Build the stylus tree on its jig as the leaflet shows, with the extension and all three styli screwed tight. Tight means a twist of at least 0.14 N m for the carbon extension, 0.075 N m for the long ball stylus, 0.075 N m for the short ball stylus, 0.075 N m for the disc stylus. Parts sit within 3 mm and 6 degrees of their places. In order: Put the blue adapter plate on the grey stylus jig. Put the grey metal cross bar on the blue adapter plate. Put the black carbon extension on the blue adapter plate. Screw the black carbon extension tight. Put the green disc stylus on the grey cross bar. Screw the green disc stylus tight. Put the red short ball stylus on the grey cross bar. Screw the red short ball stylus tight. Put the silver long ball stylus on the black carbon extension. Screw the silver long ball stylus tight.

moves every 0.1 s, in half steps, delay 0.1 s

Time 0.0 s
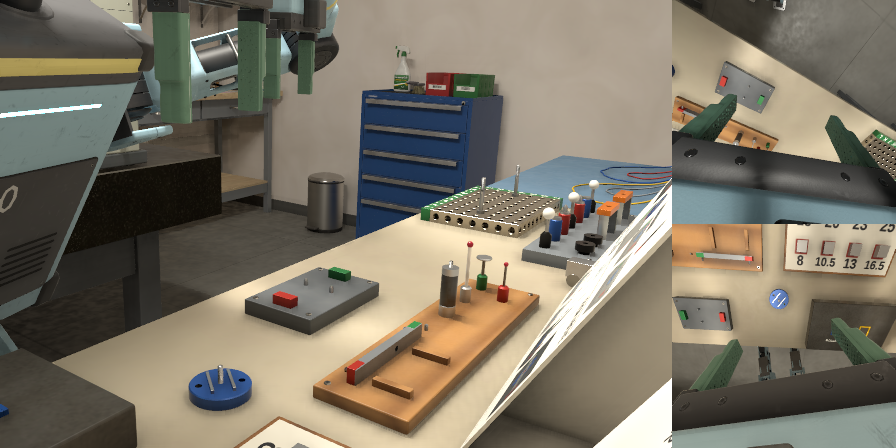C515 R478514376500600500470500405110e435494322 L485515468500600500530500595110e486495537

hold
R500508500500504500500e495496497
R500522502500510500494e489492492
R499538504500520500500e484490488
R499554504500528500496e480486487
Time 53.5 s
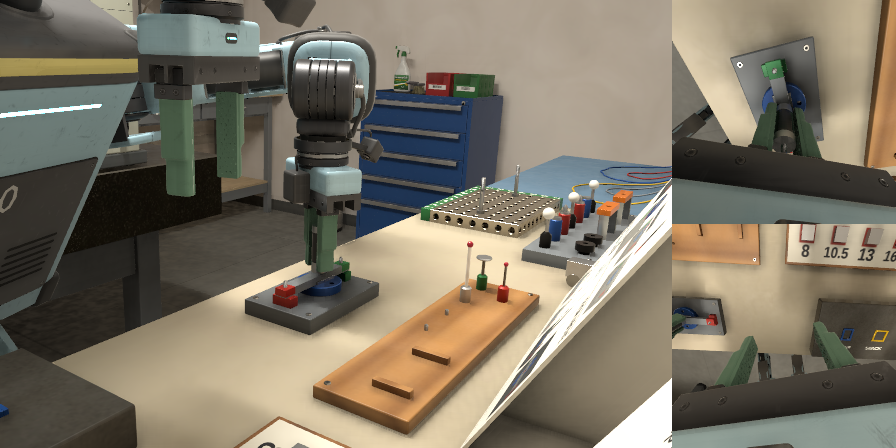C515 R475528379500600500470500405070e431493318 L497566438499600500537500407019e496505516

L500500500500580498500
L500500500500580498500
L500500500500580500500
L500500500500580500500
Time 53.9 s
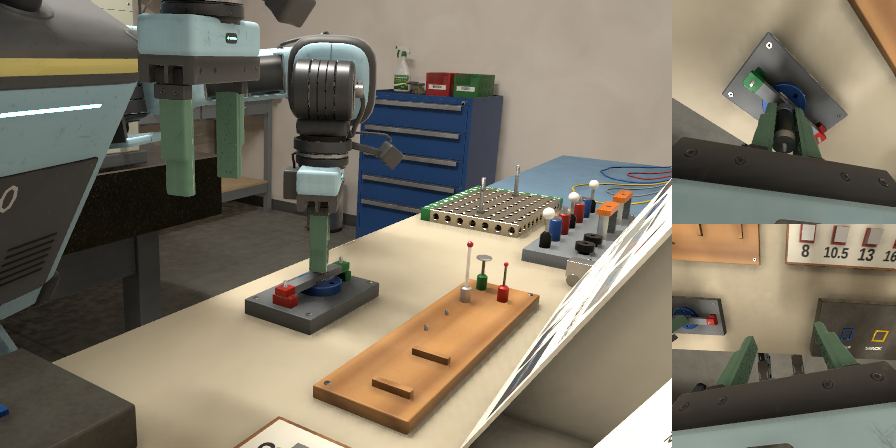C515 R475528379500600500470500405070e431493318 L497566438500600500478500402019e496508516

L500500500500580500500
L500500500500580500500
L500500500500580500500
L500500500500580498500
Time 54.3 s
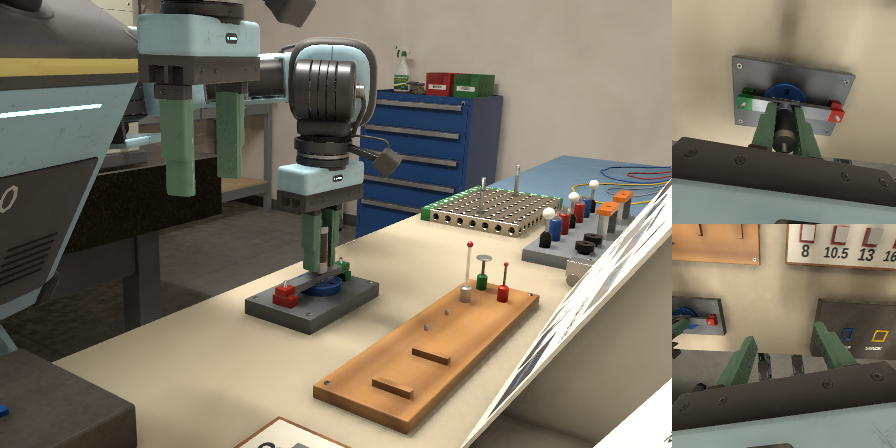C515 R475528379500600500470500405070e431493318 L497566439500600500427500432019e496510515

L500500500498564500500
L500500500498532500500
L500500500500510500500
hold
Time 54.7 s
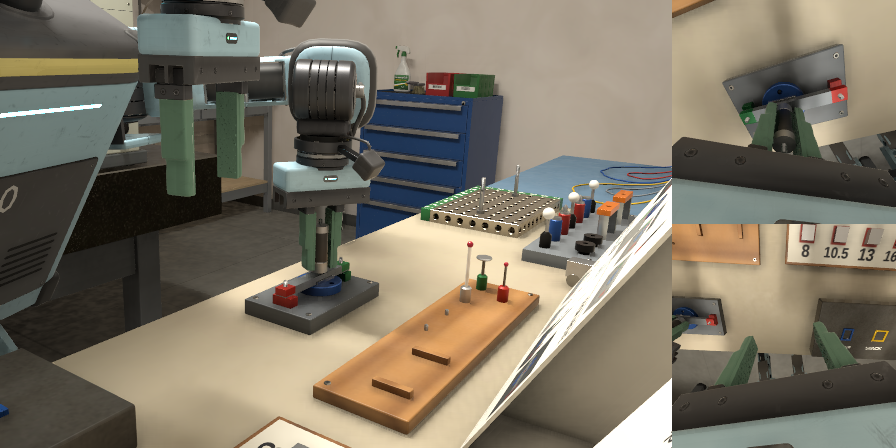C515 R475528379500600500470500405070e431493318 L497566439500600500410500456019e496511516

hold
L500500500500500500515
L500500500500500500512
hold
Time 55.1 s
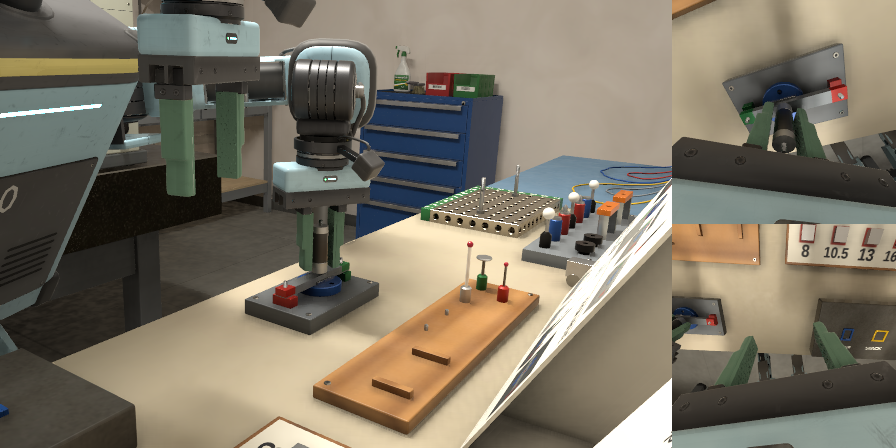C515 R475528379500600500470500405070e431493318 L497566439500600500410500456031e496511516

hold
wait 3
L500500500500482500500
L500500500500442500500
L500500500500412500500
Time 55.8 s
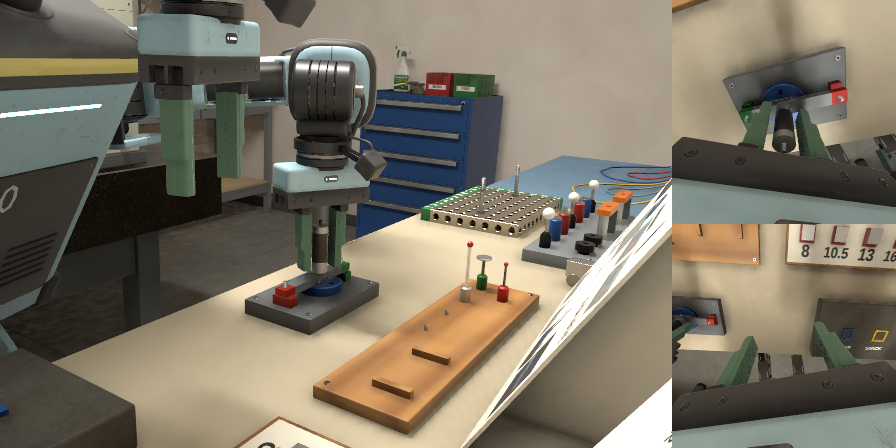C515 R475528379500600500470500405070e431493318 L497566439500600500420500440031e496511516

L500500500500400500500
L500500500500400500500
L500500500500400500500
L500500500500400500500
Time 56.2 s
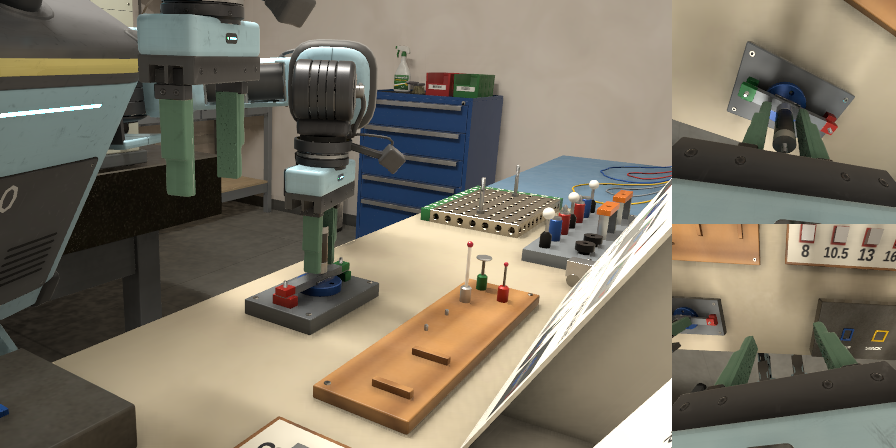C515 R475528379500600500470500405070e431493318 L497566439500600500482500402031e496512516

L500500500500400500500
L500500500500400500500
L500500498500400500500
L500500498500400500500
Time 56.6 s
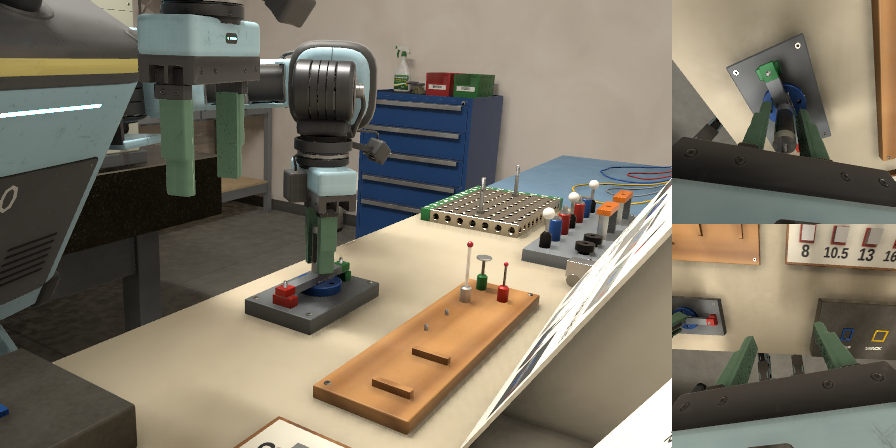C515 R475528379500600500470500405070e431493318 L497566439500600500545500411031e496512516

L500500500500400500500
L500500500500400500500
L502500500500400500500
L500500500500400500500
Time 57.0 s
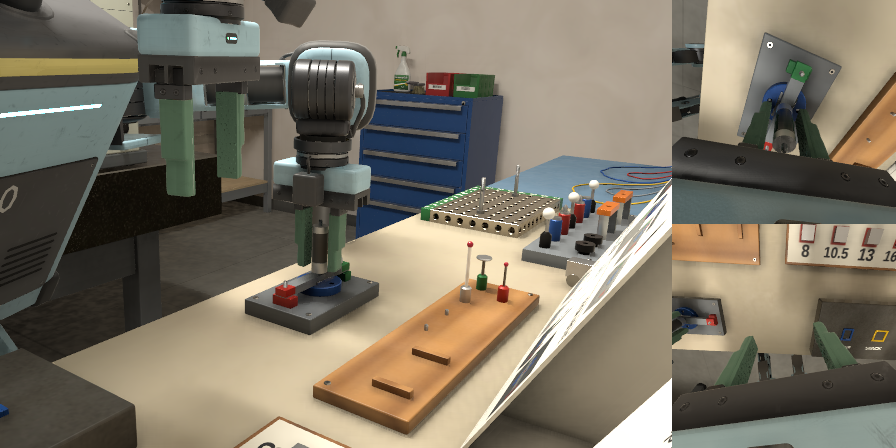C515 R475528379500600500470500405070e431493318 L497566438500600500597500475031e496513516

L500500502500400500500
L500500502500400500500
L500500500500426500500
L500500498500468500500
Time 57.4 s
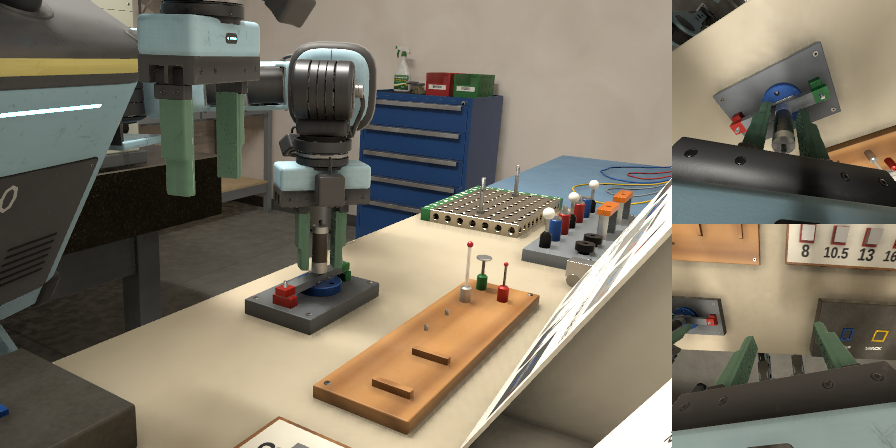C515 R475528379500600500470500405070e431493318 L497566439500600500591500541031e496514516

hold
L500500500500500500500
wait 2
L500500500500500500496
hold
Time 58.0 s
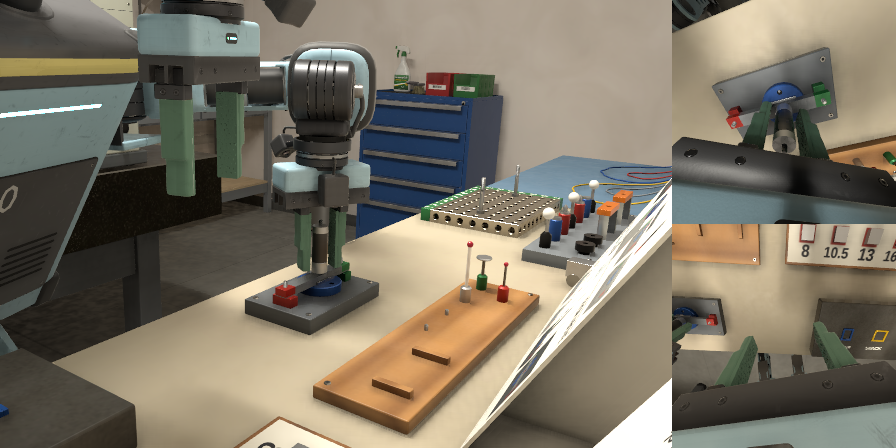C515 R475528379500600500470500405070e431493318 L497566438500600500590500544028e496514516

L500500500500500500496
hold
L500500500500500500496
hold
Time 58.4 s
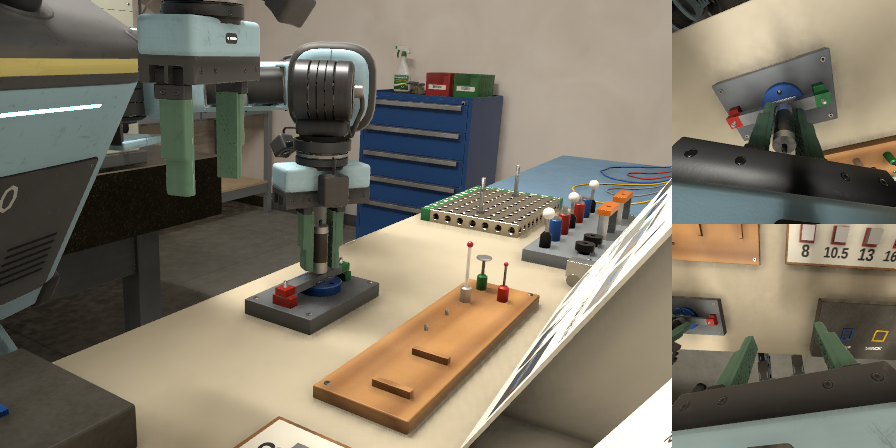C515 R475528379500600500470500405070e431493318 L497566439500600500590500544020e496514516

L500500500500500500496
hold
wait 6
L500500500500508500500
L500500500500536500500
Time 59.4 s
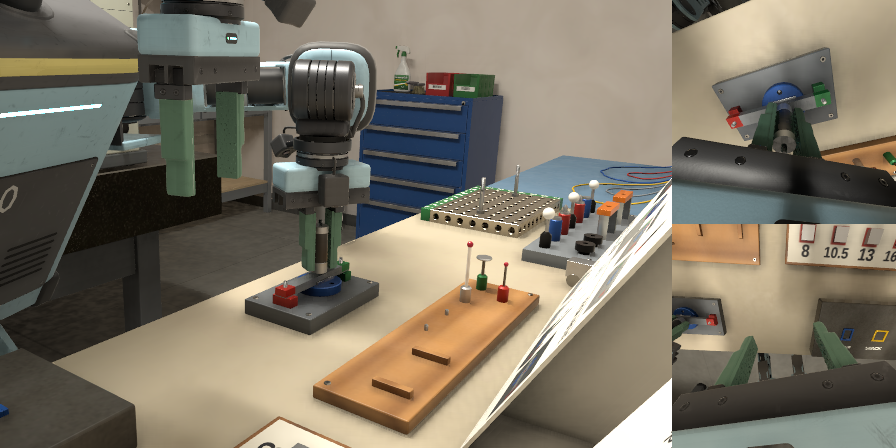C515 R475528379500600500470500405070e431493318 L497566438500600500590500543019e496514516

L500500500500564500500
L500500500500578500500
L500500500500580500500
L500500500500580500500
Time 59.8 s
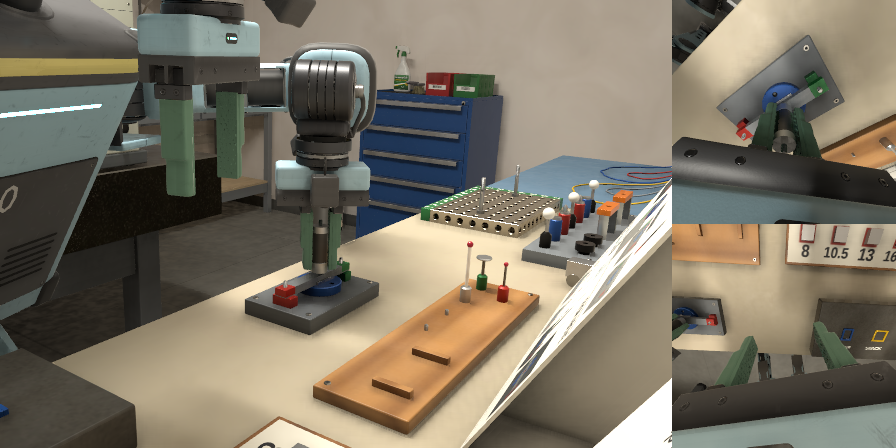C515 R475528379500600500470500405070e431493318 L497566439500600500600500497019e496515516

L500500500500580500500
L500500500500580500500
L500500500500580500500
L500500500500580500500
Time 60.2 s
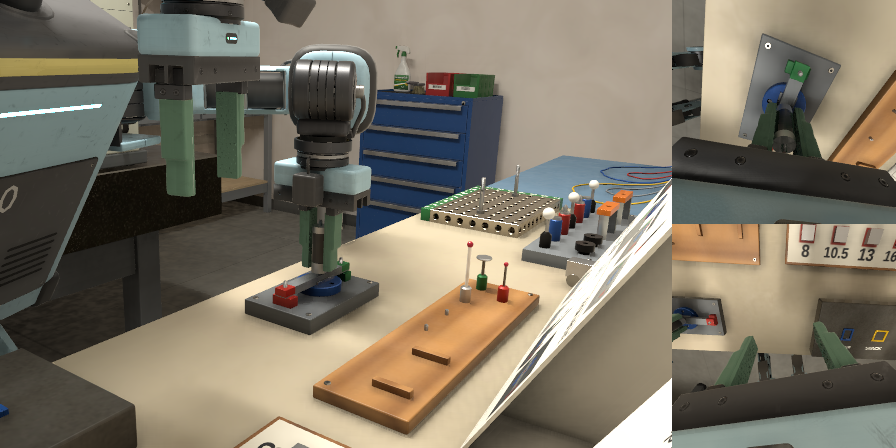C515 R475528379500600500470500405070e431493318 L497566439500600500581500442019e497516516

L500500500500580500500
L500500500500580500500
L500500500500580500500
L500500500500580500500
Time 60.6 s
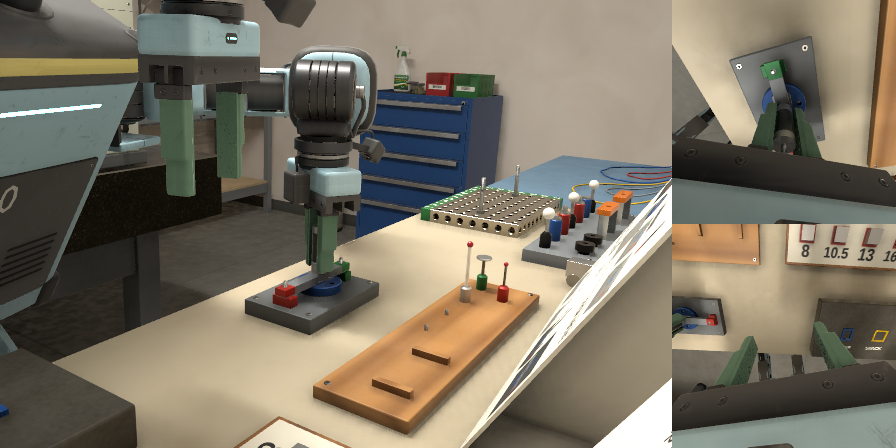C515 R475528379500600500470500405070e431493318 L497566439500600500534500406019e497518515

L500500500500580500500
L500500500500580500500
L500500500500580500500
L500500500500580500500
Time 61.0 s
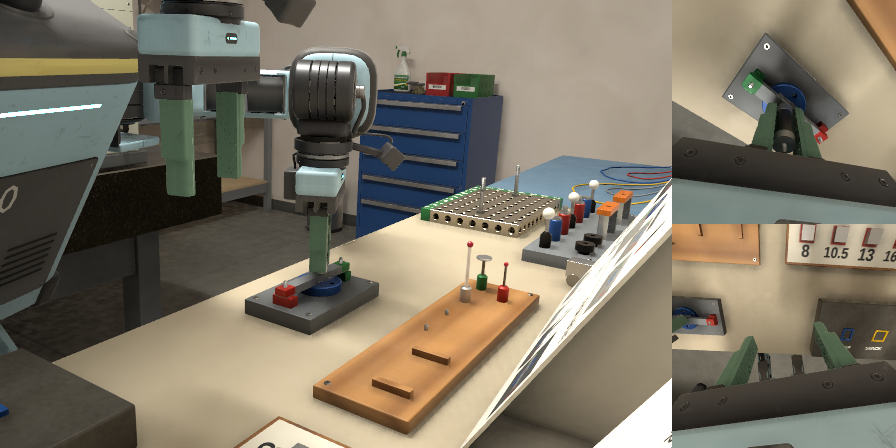C515 R475528379500600500470500405070e431493318 L497566438500600500475500403019e497519515

L500500500500580500500
L500500500500580500500
L500500500500580500500
L500500500500572500500
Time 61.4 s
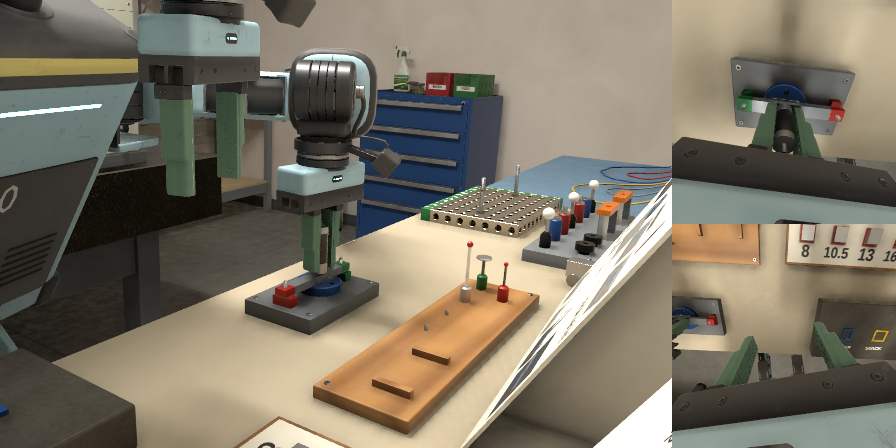C515 R475528379500600500470500405070e431493318 L497566438500600500425500434019e497520515

L500500500500544500500
hold
hold
L500500500500500500514
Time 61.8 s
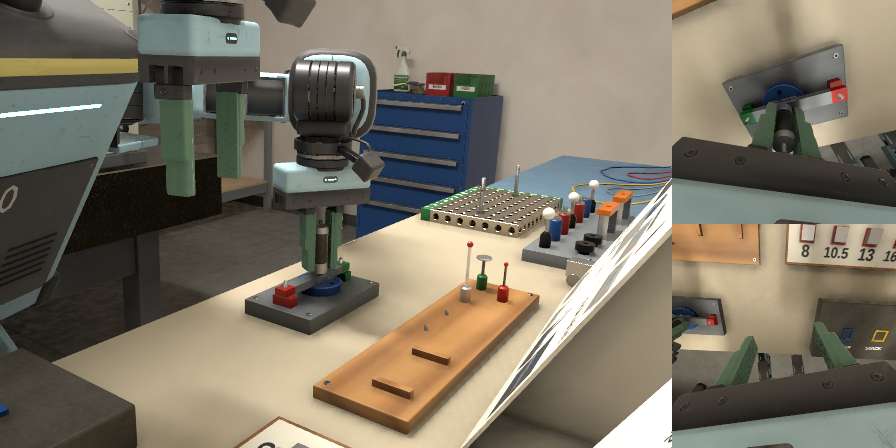C515 R475528379500600500470500405070e431493318 L497566438500600500410500456019e497520515

L500500500500500500512
hold
hold
hold
L500500500500490500500
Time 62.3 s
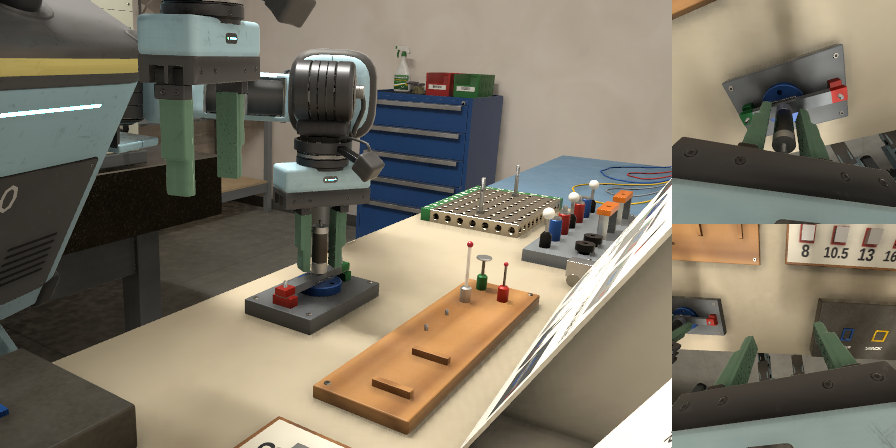C515 R475528379500600500470500405070e431493318 L497566438500600500410500456031e497520515

L500500500500454500500
L500500500500418500500
L500500500500404500500
L500500500500400500500
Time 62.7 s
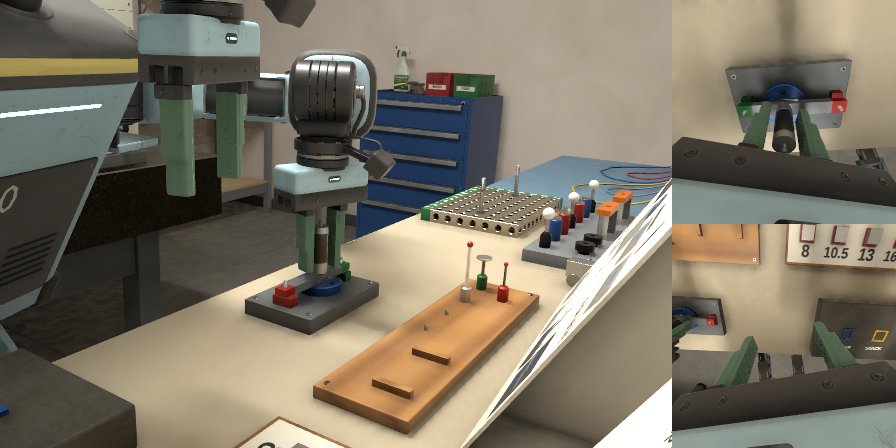C515 R475528379500600500470500405070e431493318 L497566438500600500435500424031e497521515

L500500500500400500500
L500500500500400500500
L500500500500400500500
L500500498500400500500
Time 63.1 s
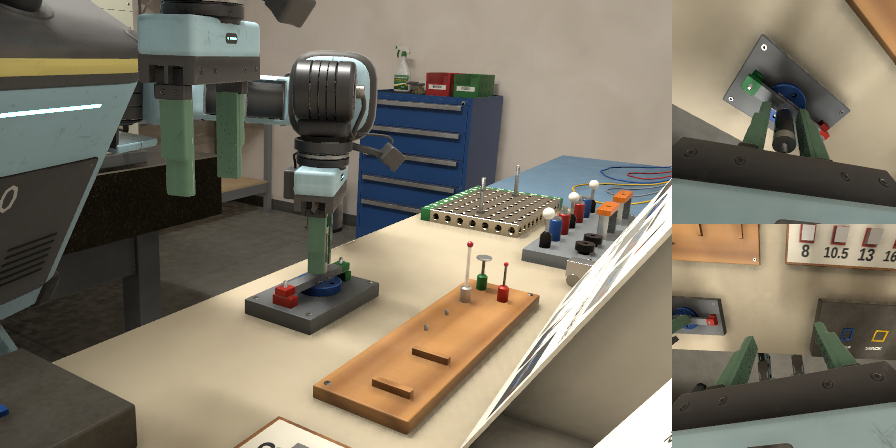C515 R475528379500600500470500405070e431493318 L497566439500600500504500400031e496522515

L500500498500400500500
L500500500500400500500
L500500502500400500500
L500500500500400500500
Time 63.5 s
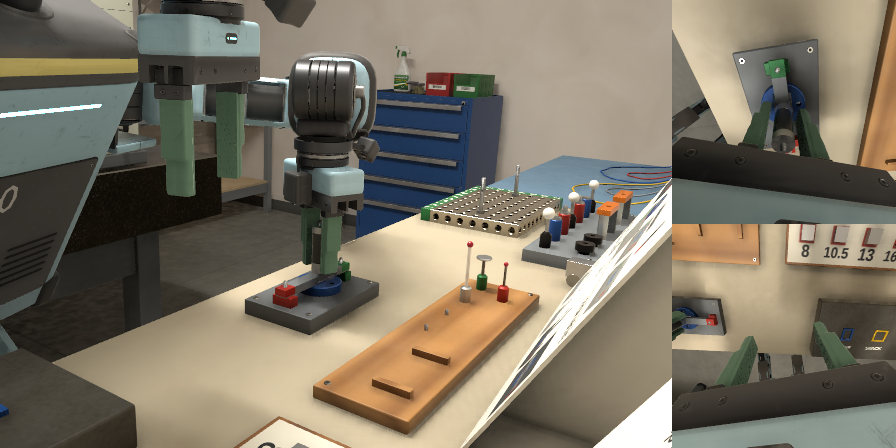C515 R475528379500600500470500405070e431493318 L497566438500600500571500430031e496524515

L500500500500400500500
L500500500500400500500
L500500500500400500500
L500502500500400500500
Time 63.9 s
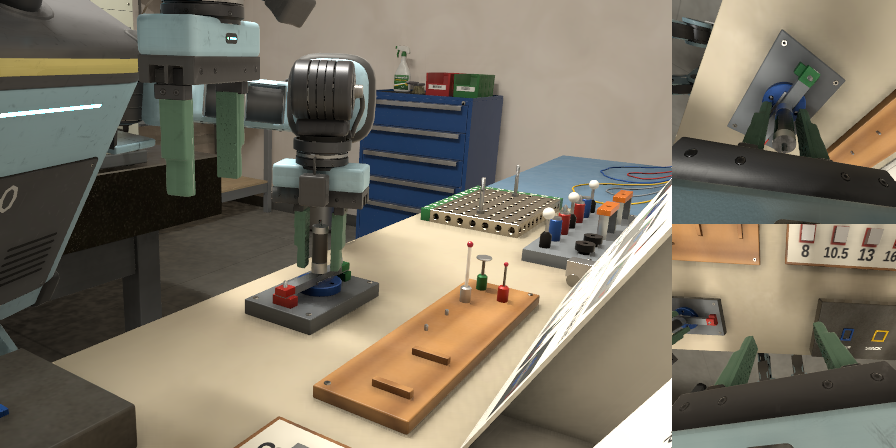C515 R475528379500600500470500405070e431493318 L497566438500600500600500497031e496525515

L500500500500414500500
L500500500498454500500
hold
hold
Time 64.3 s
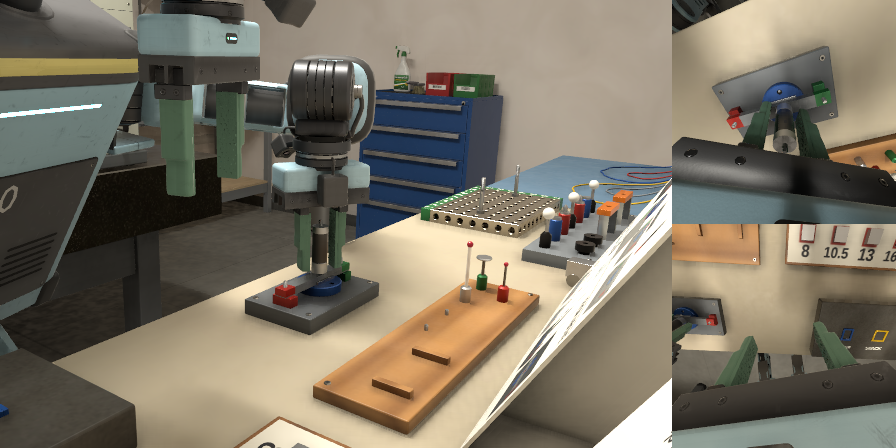C515 R475528379500600500470500405070e431493318 L497566438501600499590500544031e496526515

hold
hold
L500500500500500500496
hold
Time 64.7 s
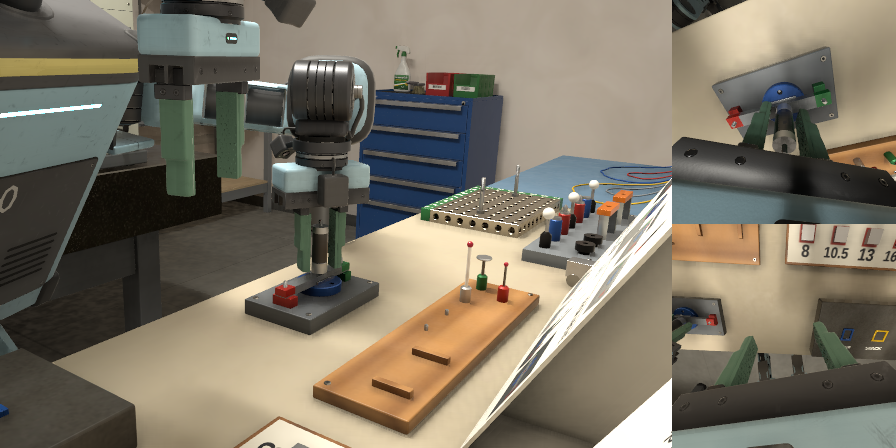C515 R475528379500600500470500405070e431493318 L497567438500600499590500544027e496526515

L500500500500500500496
hold
L500500500500500500496
hold
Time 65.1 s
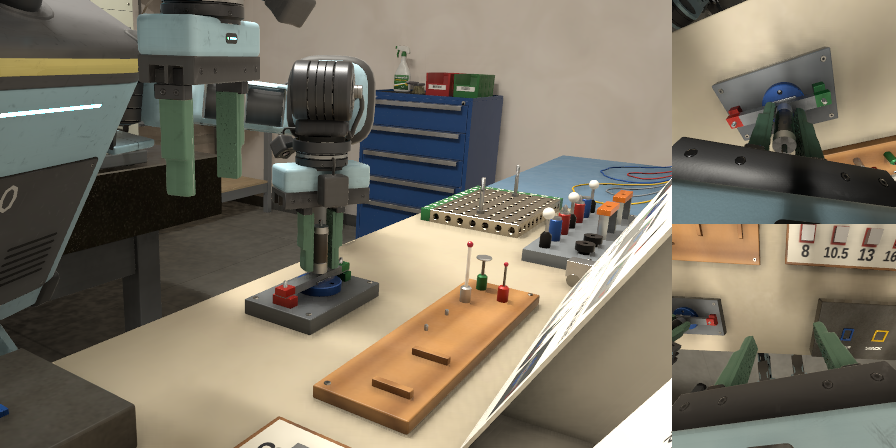C515 R475528379500600500470500405070e431493318 L497566438501600499590500544020e496526515

L500500500500500500496
hold
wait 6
L500500500502512500500
L500500500502542500500
